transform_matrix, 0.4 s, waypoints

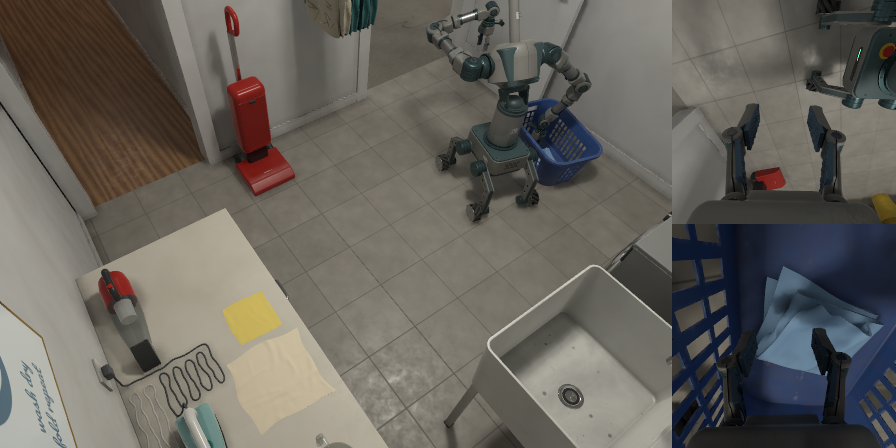R 138 -419 97, -1 0 -100, 17 -98 0, 62. L 434 -23 737, -1 -1 -100, -100 0 1, 54. Base. Camera -1664 1551 2310, 57 -19 -80, -31 -95 0
right matrix: 0.985 0.174 -0.009 0.138 0.174 -0.985 0.001 -0.419 -0.008 -0.002 -1.000 0.097; gripper: 0.062
left matrix: -0.001 -1.000 -0.008 0.434 -1.000 0.001 -0.005 -0.023 0.005 0.008 -1.000 0.737; gripper: 0.054
base: 0.000 0.000 0.000

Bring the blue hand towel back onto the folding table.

right matrix: 0.984 -0.181 -0.003 0.067 -0.181 -0.984 0.002 -0.446 -0.003 -0.002 -1.000 0.113; gripper: 0.070
